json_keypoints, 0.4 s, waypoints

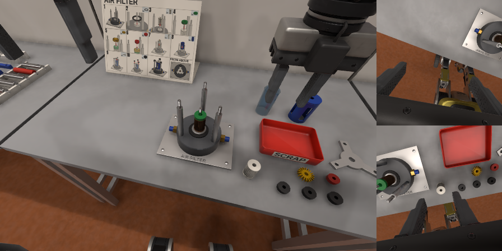R 364 -156 228, 0 -1 -100, -14 -99 1, 46. L 331 229 314, 0 0 -100, 0 -100 0, 110. Base. Head 5 50. Camera 117 7 423, 64 6 -77, 9 -100 0
{"right": {"points": [363.4, -154.9, 347.7, 368.2, -123.3, 227.5, 358.8, -188.4, 228.0]}, "left": {"points": [331.4, 229.3, 434.0, 331.3, 164.4, 314.0, 331.4, 294.4, 314.0]}, "base": [0.0, 0.0, 0.000], "head": [0.086, 0.873]}

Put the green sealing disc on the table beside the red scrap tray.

{"right": {"points": [412.6, -7.5, 329.6, 417.8, 24.6, 209.5, 408.4, -40.5, 209.7]}, "left": {"points": [331.4, 229.6, 433.9, 331.4, 164.5, 313.9, 331.4, 294.5, 313.8]}, "head": [0.086, 0.871]}
